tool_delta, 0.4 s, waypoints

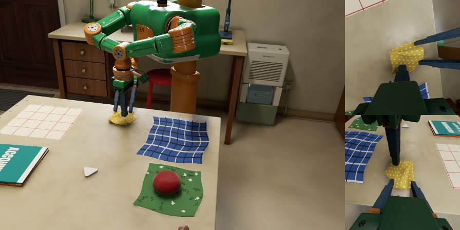R -162 566 1064, -8 70 -71, -99 2 14, 47. L -148 546 998, -1 100 2, 33 -1 94, 0. Camera 583, 2 48 88, 100 -5 0

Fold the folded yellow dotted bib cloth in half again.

R499500498500498501500 L499498512500500500501
